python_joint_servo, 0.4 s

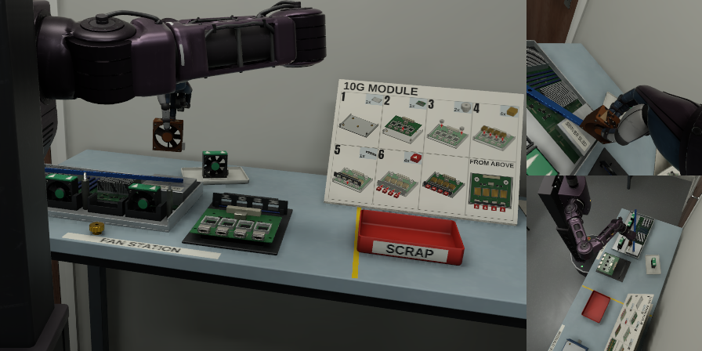R joints 106 66 -108 129 57 -70 74, 462 -210 183, 0 1 -100, 100 -5 0, 20, tips 13 21 105, 20 54 105, 6 54 106, -9 36 47, -18 35 43. Torso joints 706. Base. Camera -673 -312 447, 95 -9 -31, -7 -100 5
arm.servo_j([1.849, 1.152, -1.881, 2.259, 1.001, -1.216, 1.286])
arm.gripper.move(0.020)
arm.move_thumb(0.013, 0.021, 0.105)
arm.move_index(0.020, 0.054, 0.105)
arm.move_middle(0.006, 0.054, 0.106)
arm.move_ring(-0.009, 0.036, 0.047)
arm.move_little(-0.018, 0.035, 0.043)
torso.move(0.706)
base.move(0.000, 0.000, 0.000)

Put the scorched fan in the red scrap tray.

arm.servo_j([1.849, 1.506, -1.863, 2.268, 1.047, -1.154, 0.990])
arm.gripper.move(0.005)
arm.move_thumb(0.014, 0.041, 0.099)
arm.move_index(0.019, 0.045, 0.102)
arm.move_middle(0.005, 0.043, 0.101)
arm.move_ring(-0.009, 0.037, 0.047)
